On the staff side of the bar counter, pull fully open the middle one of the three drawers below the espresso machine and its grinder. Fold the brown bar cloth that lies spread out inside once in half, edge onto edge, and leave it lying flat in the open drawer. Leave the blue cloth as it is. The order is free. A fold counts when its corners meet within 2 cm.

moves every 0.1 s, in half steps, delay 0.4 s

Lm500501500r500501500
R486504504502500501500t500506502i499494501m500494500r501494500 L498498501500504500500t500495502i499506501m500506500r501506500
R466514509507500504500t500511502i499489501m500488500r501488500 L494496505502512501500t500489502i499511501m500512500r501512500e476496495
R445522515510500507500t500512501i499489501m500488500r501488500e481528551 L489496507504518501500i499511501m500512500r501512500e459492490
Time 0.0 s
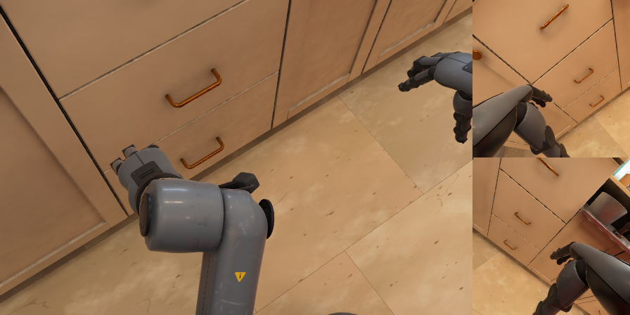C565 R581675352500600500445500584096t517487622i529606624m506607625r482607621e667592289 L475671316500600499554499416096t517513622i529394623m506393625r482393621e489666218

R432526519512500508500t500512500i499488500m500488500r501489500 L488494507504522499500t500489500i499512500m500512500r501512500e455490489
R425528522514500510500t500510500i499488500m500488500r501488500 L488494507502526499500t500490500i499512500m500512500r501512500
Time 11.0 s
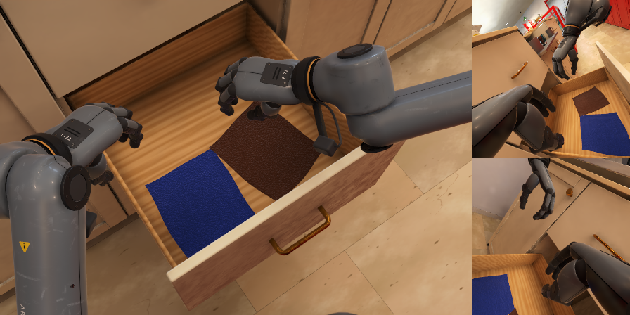C565 R505674352479597515408475531019t517529624i525564625m506564624r486565621e625614335 L459662327506599512453514413043t517483624i526423625m506423625r485423621e459653221

R528526540498480472500e476470516
R529522536495478475500
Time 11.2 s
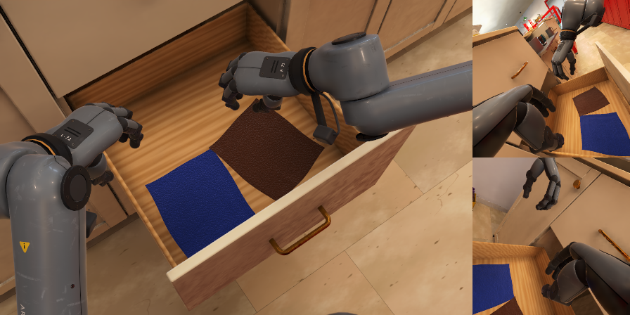C565 R507677357488598516405484527019t517529624i525564625m506564624r486565621e623612337 L459662327506599512453514413043t517483624i526423625m506423625r485423621e459653221

R529518529492476477500
R527514521491474481500e473468513
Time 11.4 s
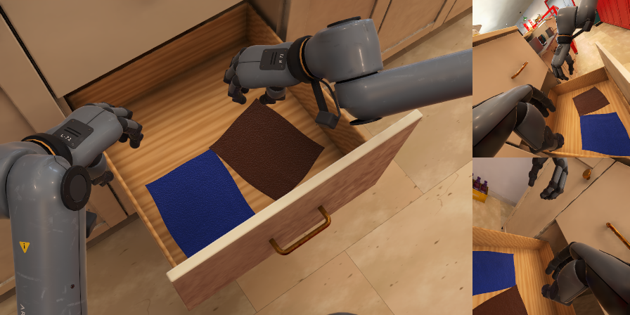C565 R510680363497599517402493521019t517529624i525564625m506564624r486565621e621609338 L459662327506599512453514413043t517483624i526423625m506423625r485423621e459653221

R525510514488474486500e471468512
R519504512486476490500e476466510
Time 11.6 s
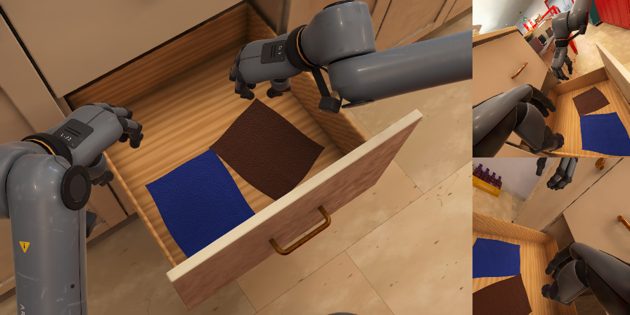C565 R513684367506599516401503514019t517529624i525564625m506564624r486565621e618606340 L459662327506599512453514413043t517483624i526423625m506423625r485423621e459653221

R514496508487476494500e472466510
R507490504485476500500e472466509
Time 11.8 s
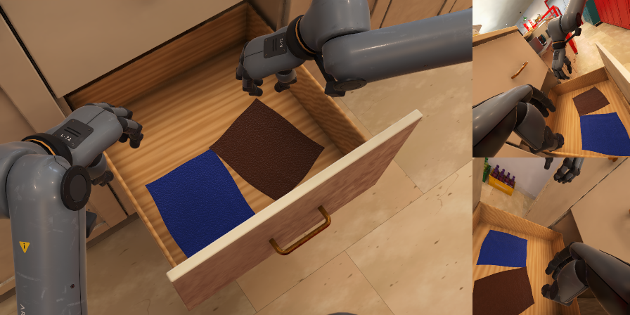C565 R517686370513598514401512505019t517529624i525564625m506564624r486565621e615603342 L459662327506599512453514413043t517483624i526423625m506423625r485423621e459653221

R501482502486478504500e475468507
R499478502489480507500e477470506
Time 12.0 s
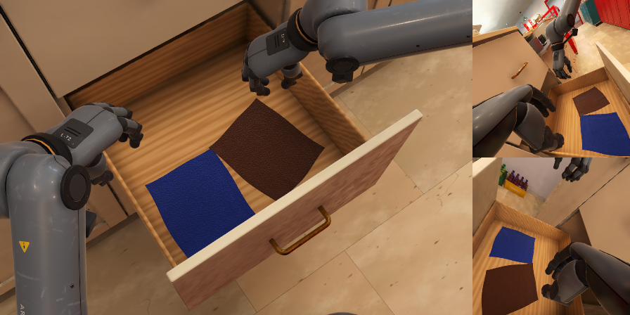C565 R520687372517598511402518494019t517529624i525564625m506564624r486565621e613599343 L459662327506599512453514413043t517483624i526423625m506423625r485423621e459652221

R494474505491484510500e480472504
R490472505492486512500e480470503
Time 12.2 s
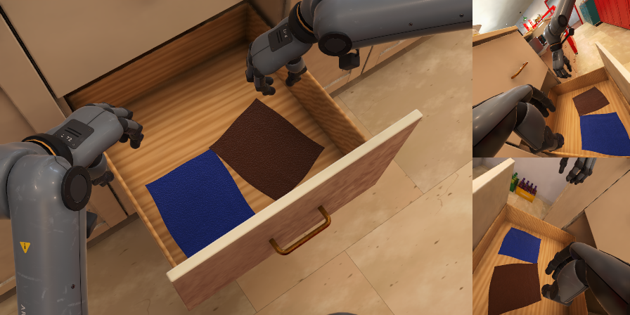C565 R522687373518598508403519485019t517529624i525564625m506564624r486565621e610596344 L459663327506599512453514413043t517483624i526423625m506423625r485423621e459653221

R489472503494486513500e485478502
R487472502497488512500e490480499
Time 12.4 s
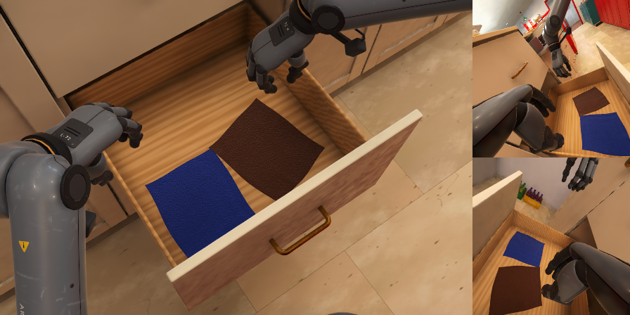C565 R522685373516599505404517476019t517529624i525564625m506564624r486565621e607592345 L459662327506599512453514413043t517483624i526423625m506423625r485423621e459652221

R489476503497492510500e487482500
R489478503497494510500e492486500
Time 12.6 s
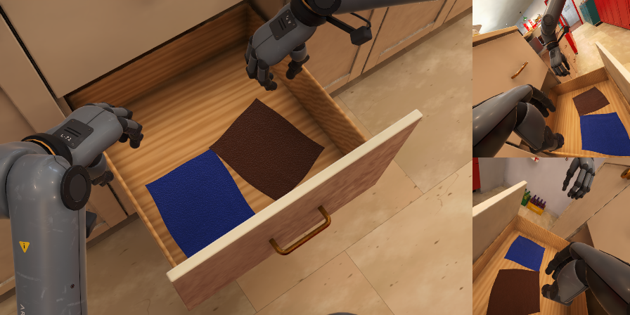C565 R521682373512599502406512469019t517529624i525564625m506564624r486565621e605589345 L459662327506599512453514413043t517483624i526423625m506423625r485423621e459652221

R491484503500496508500e493494502
R495490503e498492499
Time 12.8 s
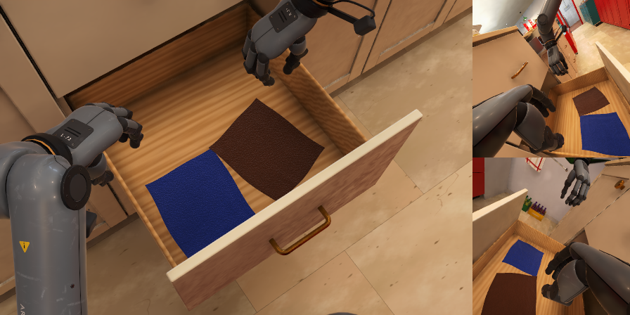C565 R520679374507600501407507464019t517529624i525564625m506564624r486565621e604586345 L459662327506599512453514413043t517483624i526423625m506423625r485423621e459652221

hold
hold
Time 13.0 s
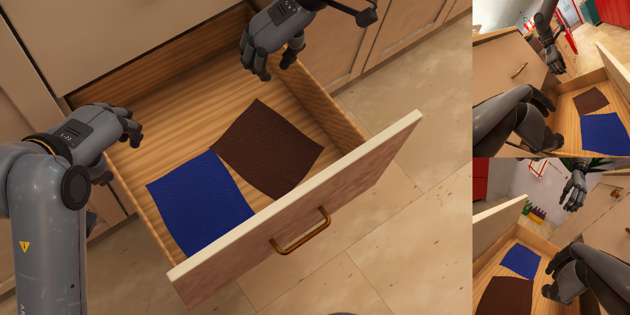C565 R518677374503600500408503461019t517529624i525564625m506564624r486565621e602584345 L459662327506599512453514413043t517483624i526423625m506423625r485423621e459653221

hold
R500502500 L500502500
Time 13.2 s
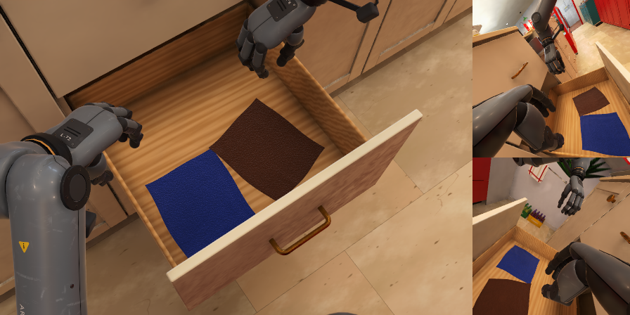C565 R517675374500600500409500459019t517529624i525564625m506564624r486565621e602583345 L459662327506599512453514413043t517483624i526423625m506423625r485423621e459652221

R500510500e498510499 L500510500e500510500
R500522500e500522500 L500520500e499522502
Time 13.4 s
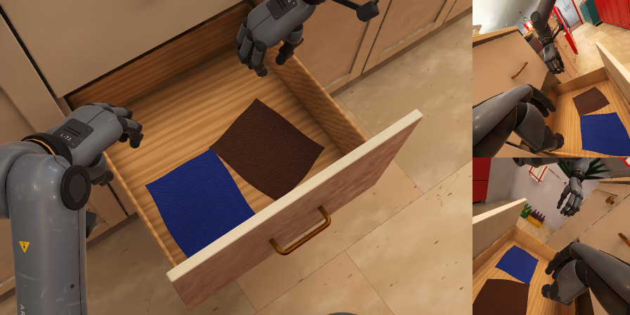C565 R517674374500600500409500459019t517529624i525564625m506564624r486565621e602583345 L459662327506599512453514413043t517483624i526423625m506423625r485423621e459652221

R500532500e500534500 L500532500e499534502
R500540500e500542500 L500540500e500540500
R500550500e498548501 L500552500e501544496
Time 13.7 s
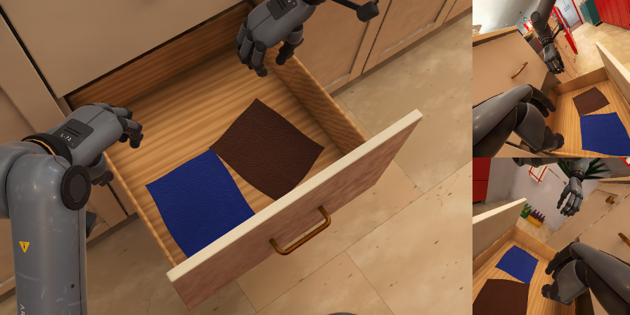C565 R517675374500600500409500459019t517529624i525564625m506564624r486565621e602583345 L459663327506599512453514413043t517483624i526423625m506423625r485423621e459652221

R500550500e498548501 L500550500e501544498
R500548500e498546499 L500548500e501544498
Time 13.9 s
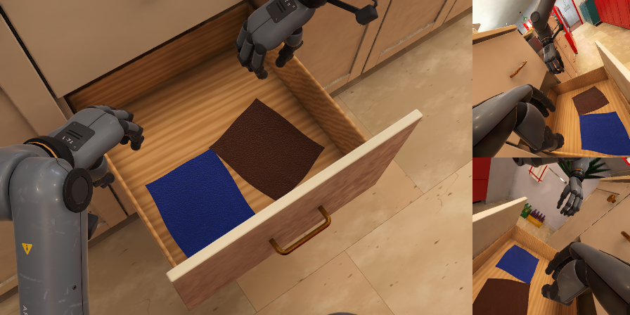C565 R517677374500600500409500459019t517529624i525564625m506564624r486565621e602585345 L459665327506599512453514413043t517483624i526423625m506423625r485423621e459655221

R501544498e500544500 L500542500e500542500
R501542498e500542500 L500542500e500542500
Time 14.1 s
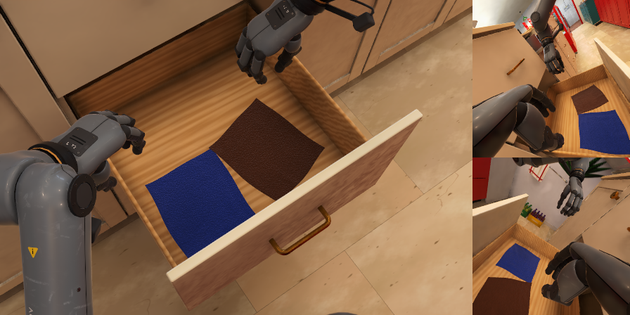C565 R517681374500600500409500459019t517529624i525564625m506564624r486565621e602590345 L459669327506599512453514413043t517483624i526423625m506423625r485423621e459659221

R500542500e500542500 L500542500e500542500
R500540500e500542500 L500540500e500542500
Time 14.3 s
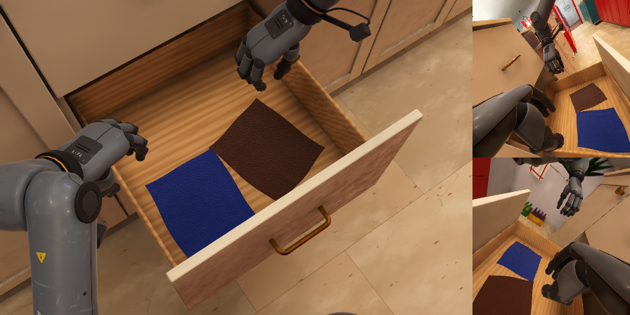C565 R517687375500600500409500459019t517529624i525564625m506564624r486565621e601595345 L459675327506599512453514413043t517483624i526423625m506423625r485423621e459664221

R500540500e500542500 L500540500e500542500
R500540500e500542500 L500540500e500542500
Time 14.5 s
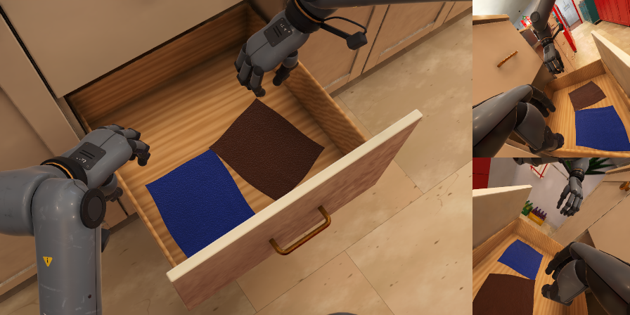C565 R517692374500600500409500459019t517529624i525564625m506564624r486565621e601600345 L459680327506599512453514413043t517483624i526423625m506423625r485423621e459668221

R500542500e500542500 L500540500e500542500
R500540500e500540500 L500540500e500542500
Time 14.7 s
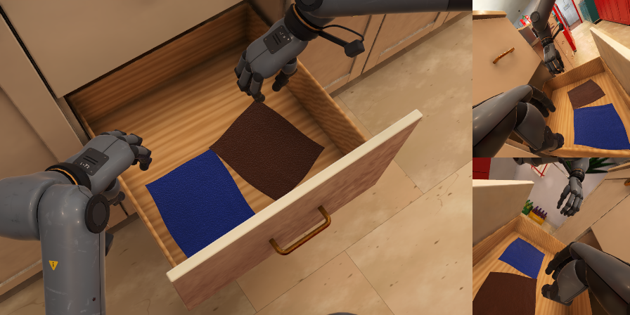C565 R517697374500600500409500459019t517529624i525564625m506564624r486565621e601604345 L459684327506599512453514413043t517483624i526423625m506423625r485423621e459673221

R500542500e500542500 L500542500e500542500
R500540500e500542500 L500542500e500542500
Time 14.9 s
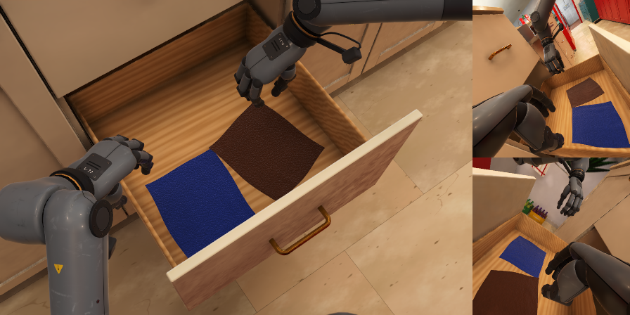C565 R517701374500600500409500459019t517529624i525564625m506564624r486565621e601609345 L459689327506599512453514413043t517483624i526423625m506423625r485423621e459677221

R501540498e500542500 L500540500e500542500
R501540498e500542500 L501540498e500542500
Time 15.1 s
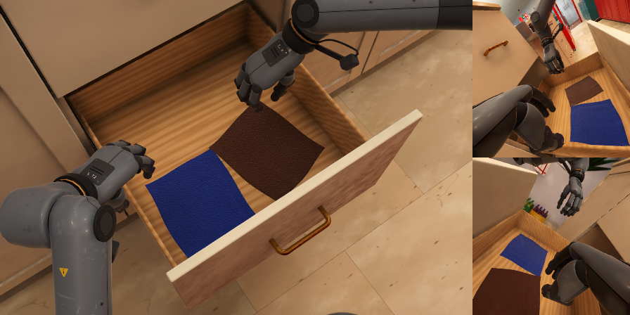C565 R517706374500600500409500459019t517529624i525564625m506564624r486565621e601613345 L459693327506599512453514413043t517483624i526423625m506423625r485423621e459682221

R500538500e500540500 L501536498e499542502
R500530500e502536499 L500530500e497540503
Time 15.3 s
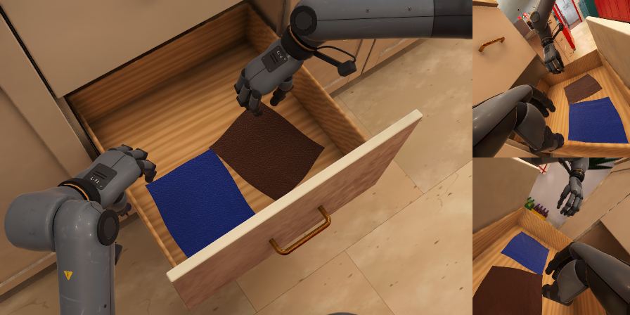C565 R517710375500600500409500459019t517529624i525564625m506564624r486565621e601618345 L459698327506599512453514413043t517483624i526423625m506423625r485423621e459687221

R500518500 L500518500e497526503
L500508500
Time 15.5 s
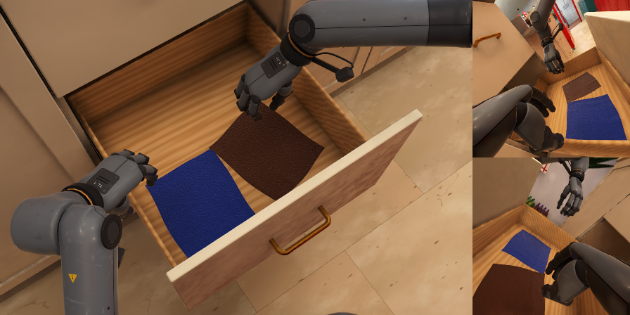C565 R517714374500600500409500459019t517529624i525564625m506564624r486565621e601622345 L459702327506599512453514413043t517483624i526423625m506423625r485423621e459691221

R500500500
hold
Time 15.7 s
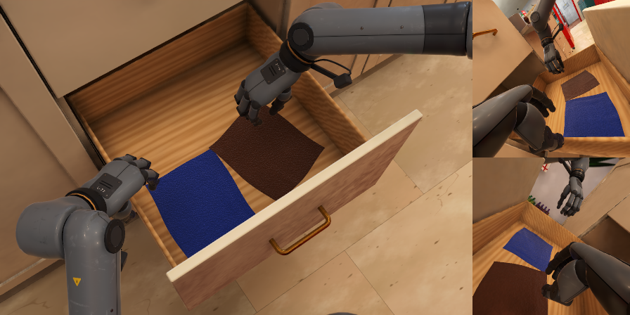C565 R517719374500600500409500459019t517529624i525564625m506564624r486565621e601627345 L459707326506599512453514413043t517483624i526423625m506423625r485423621e459696221

hold
hold
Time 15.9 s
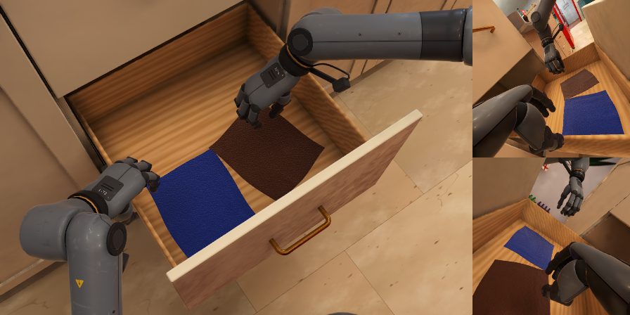C565 R517721374500600500409500459019t517529624i525564625m506564624r486565621e602629345 L459709327506599512453514413043t517483624i526423625m506423625r485423621e459699221

Le493496496
Le463474483
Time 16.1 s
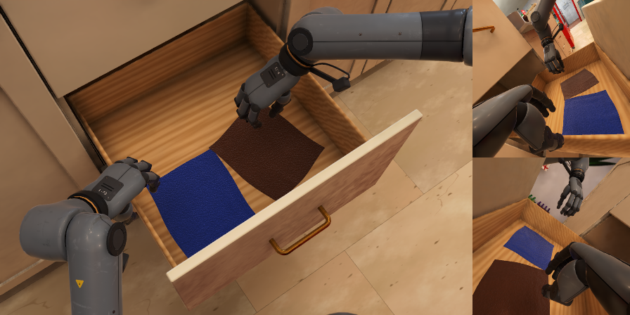C565 R517721374500600500409500459019t517529624i525564625m506564624r486565621e602629345 L459709327506599512453514413043t517483624i526423625m506423625r485423621e459699221

L500498500e436450471
Le429434466
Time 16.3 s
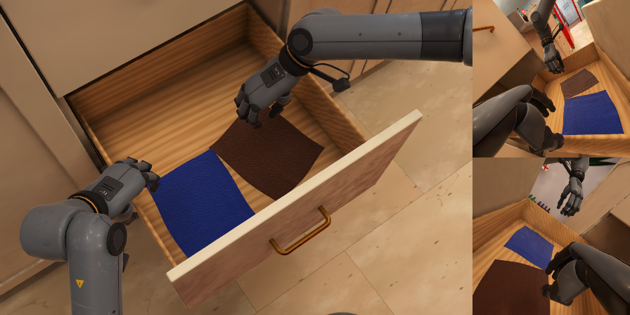C565 R517721374500600500409500459019t517529624i525564625m506564624r486565621e602629345 L459709327506599512453514413043t517483624i526423625m506423625r485423621e459699221

L500500500e431426471
L502502499501502498500e438420477
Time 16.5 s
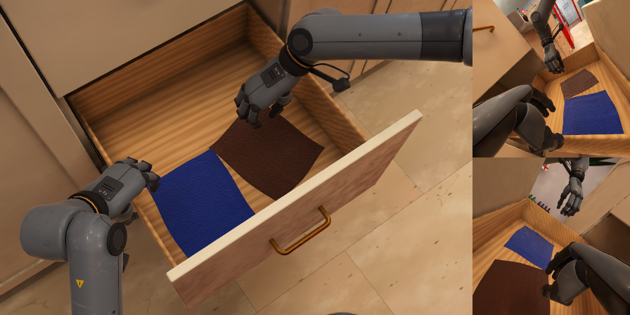C565 R517721374500600500409500459019t517529624i525564625m506564624r486565621e602630345 L459709327506599512453514413043t517483624i526423625m506423625r485423621e458699221

Le445416482
Le453416488
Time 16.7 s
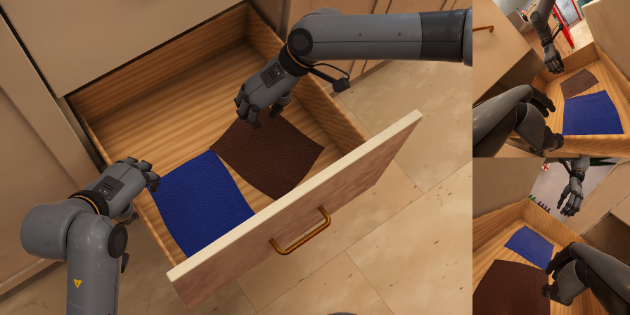C565 R517721374500600500409500459019t517529624i525564625m506564624r486565621e602630345 L459709327506599512453513413043t517483624i526423625m506423625r485423621e452694218

Le460416494
Le466416500
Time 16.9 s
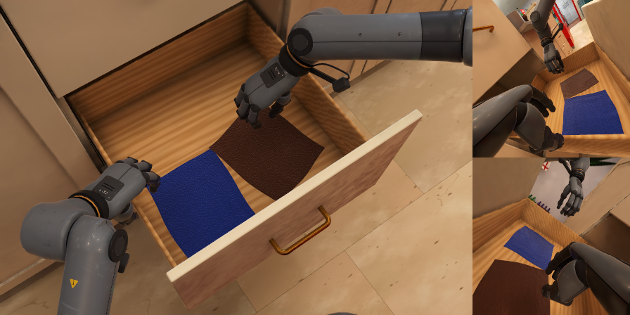C565 R517721374500600500409500459019t517529624i525564625m506564624r486565621e602630345 L459709327506599512453513413043t517483624i526423625m506423625r485423621e444686215

L500500500e474418505
Le479420506
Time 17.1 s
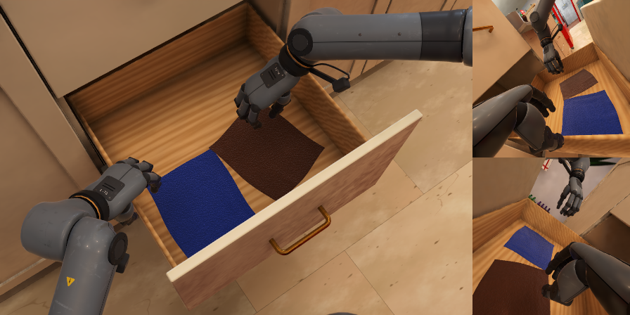C565 R517721374500600500409500459019t517529624i525564625m506564624r486565621e602629345 L459709327506599512452514413043t517483624i526423625m506423625r485423621e438677213

Le485424510
L501500498e490428514
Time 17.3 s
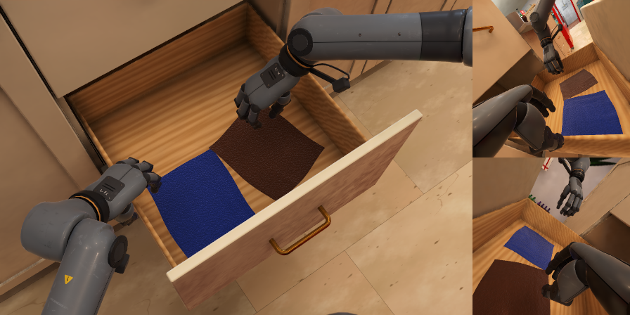C565 R517721374500600500409500459019t517529624i525564625m506564624r486565621e602630345 L459709327506599512452514413043t517483624i526423625m506423625r485423621e434668213

Le494436513
Le497438518
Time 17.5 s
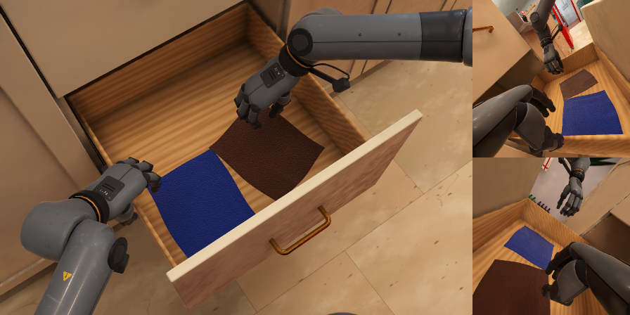C565 R517721374500600500409500459019t517529624i525564625m506564624r486565621e602630345 L459709327506599512452514413043t517483624i526423625m506423625r485423621e431659213

Re500502500 L500502500e500436521
Le503440524
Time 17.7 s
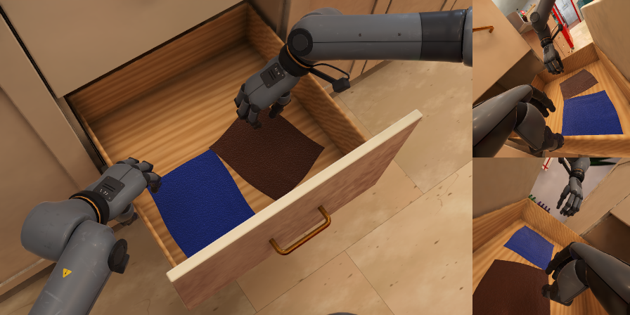C565 R517721374500600500409500459019t517529624i525564625m506564624r486565621e602630345 L459709327506599512452514413043t517483624i526423625m506423625r485423621e429651214

Le506442523
Le509440526
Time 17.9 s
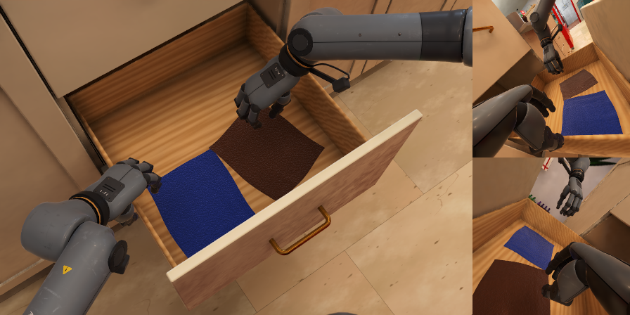C565 R517721374500600500409500459019t517529624i525564625m506564624r486565621e602630345 L459709327506599513453514413043t517483624i526423625m506423625r485423621e428643215

L501500498e511444526
Le513446525
